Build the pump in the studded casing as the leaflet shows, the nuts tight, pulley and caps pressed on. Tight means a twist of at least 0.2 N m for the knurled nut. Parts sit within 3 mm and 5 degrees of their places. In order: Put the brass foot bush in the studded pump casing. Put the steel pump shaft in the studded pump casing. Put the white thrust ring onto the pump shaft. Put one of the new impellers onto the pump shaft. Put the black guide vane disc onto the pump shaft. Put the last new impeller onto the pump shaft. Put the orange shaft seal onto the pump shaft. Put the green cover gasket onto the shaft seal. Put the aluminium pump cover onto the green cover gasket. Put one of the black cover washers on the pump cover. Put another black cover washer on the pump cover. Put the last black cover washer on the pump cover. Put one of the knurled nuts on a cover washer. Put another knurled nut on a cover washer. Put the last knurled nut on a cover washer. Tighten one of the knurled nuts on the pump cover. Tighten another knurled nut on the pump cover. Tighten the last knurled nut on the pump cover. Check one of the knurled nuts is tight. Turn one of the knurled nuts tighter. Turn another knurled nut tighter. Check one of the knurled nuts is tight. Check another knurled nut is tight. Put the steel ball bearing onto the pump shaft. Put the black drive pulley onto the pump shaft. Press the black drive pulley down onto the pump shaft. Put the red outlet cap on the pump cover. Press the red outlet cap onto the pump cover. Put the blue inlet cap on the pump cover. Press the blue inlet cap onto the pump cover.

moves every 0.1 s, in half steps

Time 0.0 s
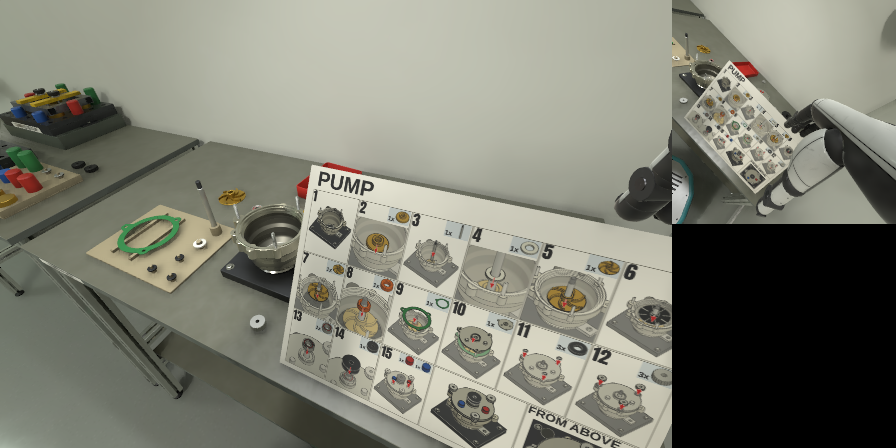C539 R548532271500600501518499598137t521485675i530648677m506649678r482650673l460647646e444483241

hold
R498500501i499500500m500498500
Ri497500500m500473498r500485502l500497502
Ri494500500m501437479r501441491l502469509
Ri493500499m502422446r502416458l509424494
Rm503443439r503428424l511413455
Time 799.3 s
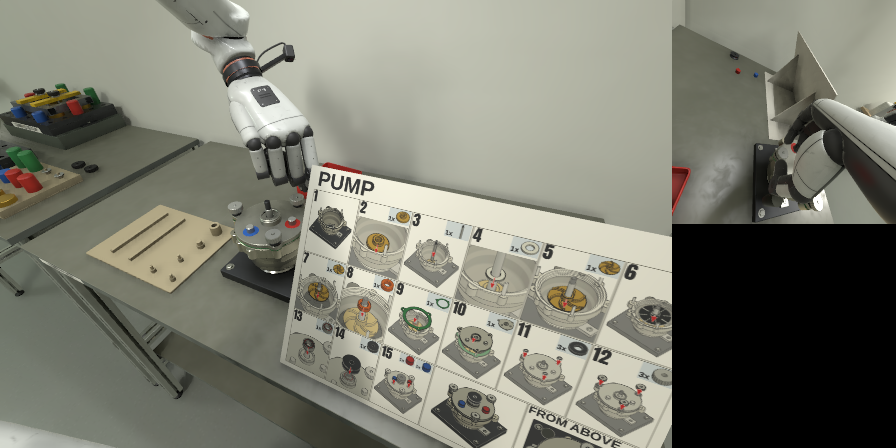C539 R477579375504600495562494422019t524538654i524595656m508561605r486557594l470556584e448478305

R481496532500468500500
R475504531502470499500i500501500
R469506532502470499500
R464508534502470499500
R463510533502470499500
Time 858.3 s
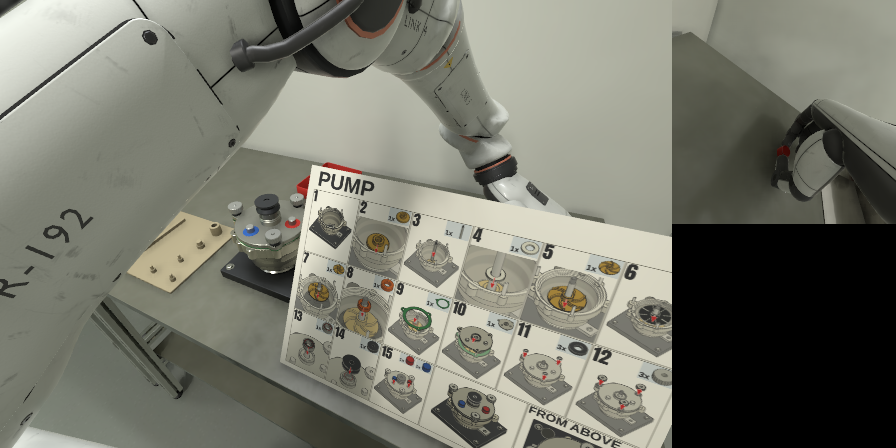C539 R580613347496599485579494439005t524547654i526583657m509561596r486558585l471557577e496500303

R499482498m500500496r500501496l500501497
Rm500501496r499501496l500501497
hold
Rm500502498r499502498l499501498
hold
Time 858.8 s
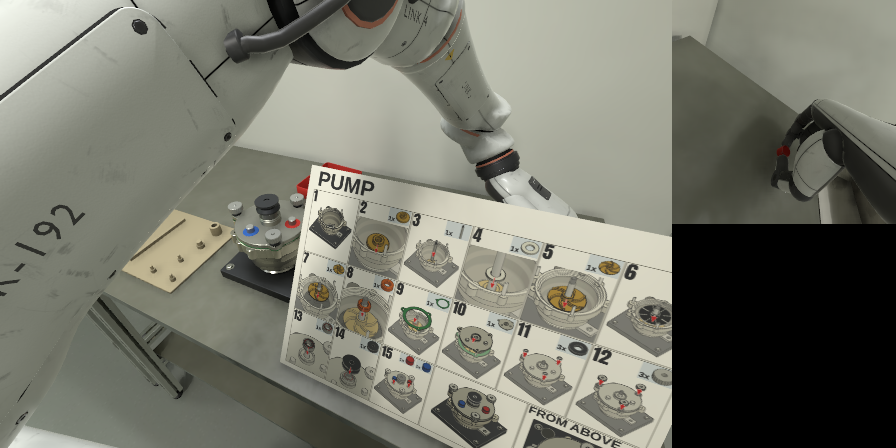C539 R580611347496599485579494439005t524547654i526583657m509563590r486559580l469559573e496499302

R498490501
R495476503
R488460508
R481448512
R472440519
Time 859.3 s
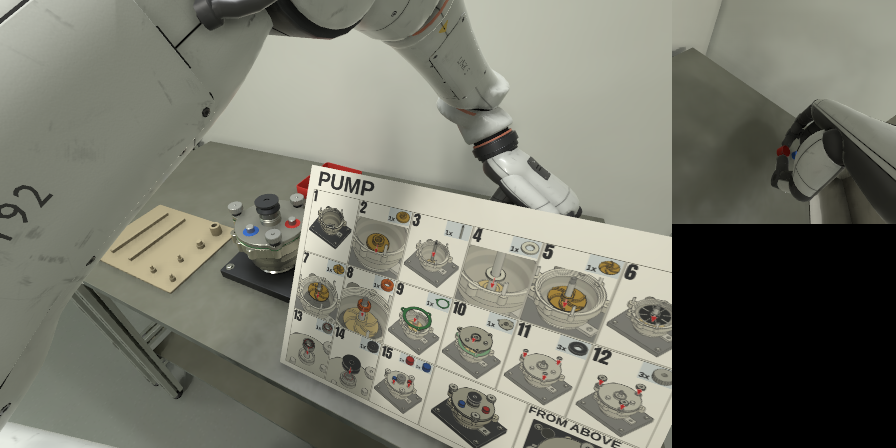C539 R577602349497599485579494439006t524547654i526583657m509564590r485560580l468559573e493495302

R462440526500502500500
R451440536
R441446544498502501500
R434450547498504501500
R430456547
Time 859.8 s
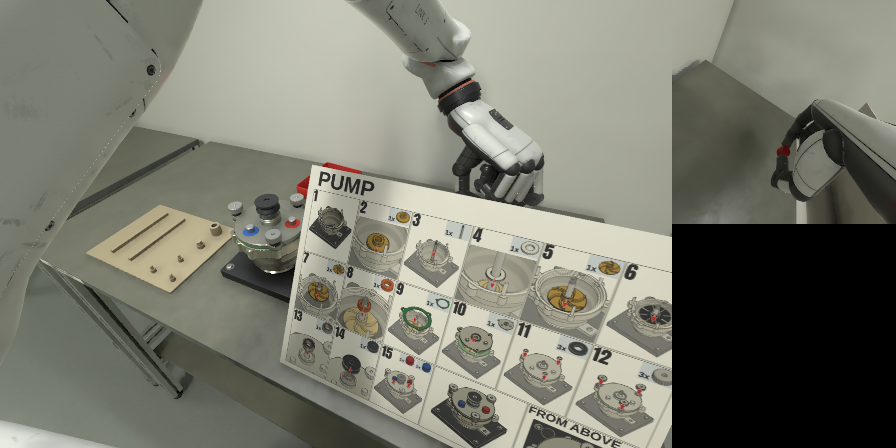C539 R562587361497599485578493437006t524547654i526583657m509564590r485560580l468559573e485491304

R428460544501502502500
R428462539501504502500
R428466535500506500500
R423470535498508501500
R418472533499508503500
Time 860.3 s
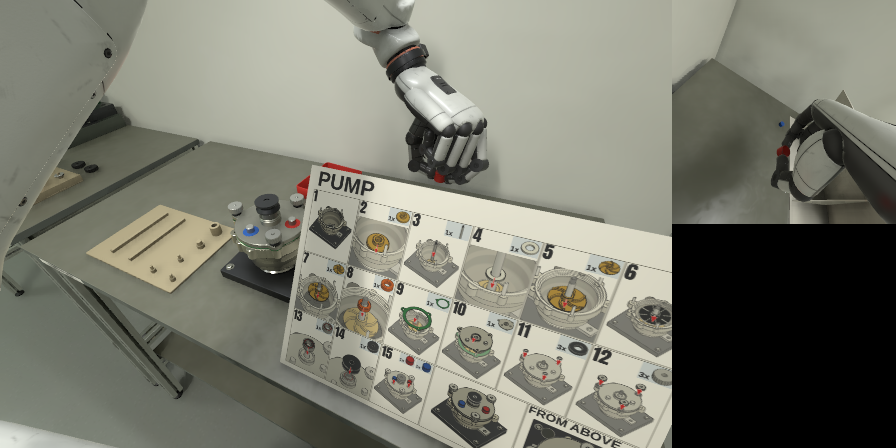C539 R542577372497599486574493433006t524547654i526583657m509564590r485560580l468559573e476489308

R414474530499508503500
R413474527499510503500
R412478525499510503500
R411482523501508502500
R410484522501508502500
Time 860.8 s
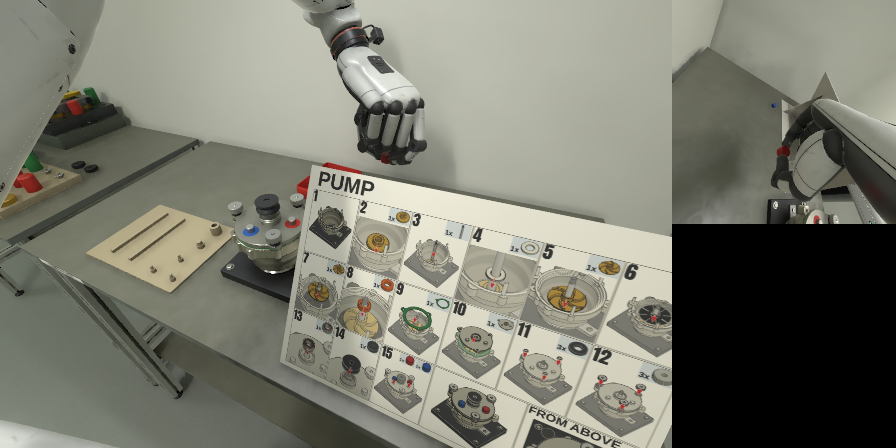C539 R518571380495599487569494427006t524547654i526583657m509564590r485560580l468559573e467489311

R413486520498510501500
R419492517498510501500
R418500506499512503500
R410500490499516503500
R405498472499518503500
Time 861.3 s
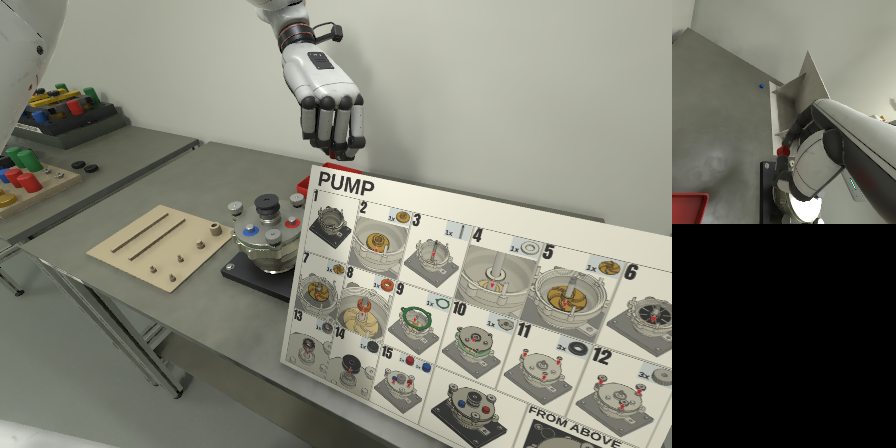C539 R493570382494599487559493420006t524547654i526583657m509564590r485560580l468559573e458489314

R410496456501518502500
R428500443499516503500
R450504433499516503500
R473510431499516503500
R488516432497512504500
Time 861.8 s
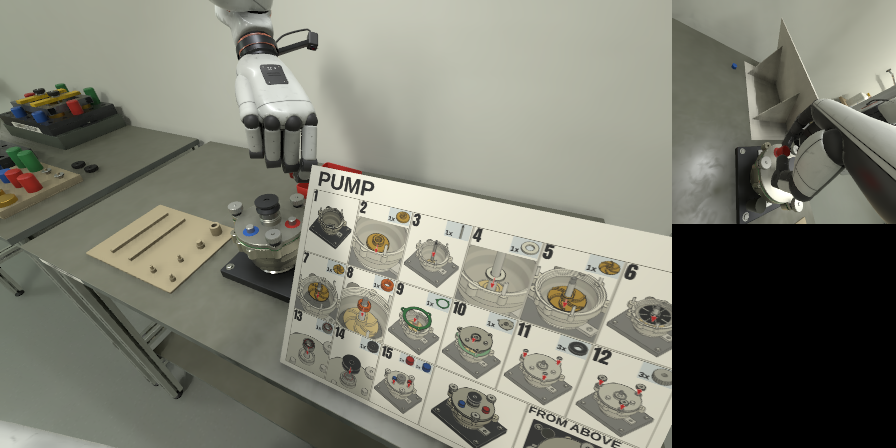C539 R478572366492599489546494412006t524547654i526583657m509564590r485560580l468559573e452476304

R494520440496508502500
R497518454498506501500t502505499i501494497m500501499r500501499
R497520468498504501500
R498524479
R498526487
